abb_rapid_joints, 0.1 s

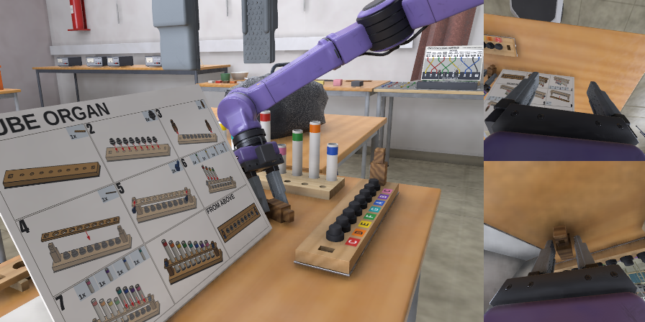R joints 72 10 69 47 91 93 22, 487 -69 24, -47 17 -86, -34 -94 0, 39. L joints 153 105 46 144 -26 -145 103, 301 330 327, 0 0 -100, 0 100 0, 94. Torso joints 814. Base. Camera 102 604 330, 54 -80 -27, -83 -56 -2
T_ROB_R: MoveAbsJ [71.7,9.9,69.4,47.0,90.8,93.3,22.1], vmax, fine, tool0;
T_ROB_R: g_MoveTo 38.9;
T_ROB_L: MoveAbsJ [153.1,105.0,45.6,143.5,-25.7,-145.0,103.5], vmax, fine, tool0;
T_ROB_L: g_MoveTo 94.0;
Set_torso [813.5];
Set_base [0.0,0.0,0.0];

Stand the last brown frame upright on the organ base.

T_ROB_R: MoveAbsJ [71.8,10.2,69.4,47.8,90.6,92.7,22.9], vmax, fine, tool0;
T_ROB_R: g_MoveTo 0.0;
Set_base [0.1,0.0,0.0];
